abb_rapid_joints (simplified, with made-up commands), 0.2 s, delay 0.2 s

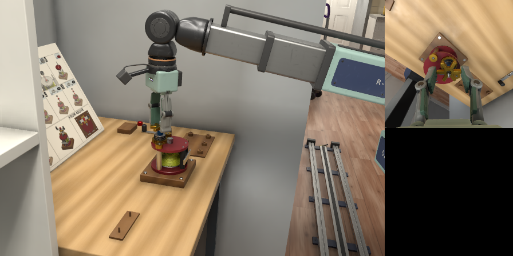R joints 2 100 103 103 1 -99 -38, 710 -16 135, 1 1 -100, 60 -80 0, 47. Torso joints 620. Base. Camera 557 847 466, 8 -93 -36, -99 -10 4
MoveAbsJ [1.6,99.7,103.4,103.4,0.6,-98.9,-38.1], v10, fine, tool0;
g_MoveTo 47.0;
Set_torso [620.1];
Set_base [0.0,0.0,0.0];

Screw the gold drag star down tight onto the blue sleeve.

MoveAbsJ [1.2,99.7,103.1,103.1,-0.5,-98.8,22.3], v10, fine, tool0;
g_MoveTo 41.1;
Set_base [0.0,0.1,0.0];
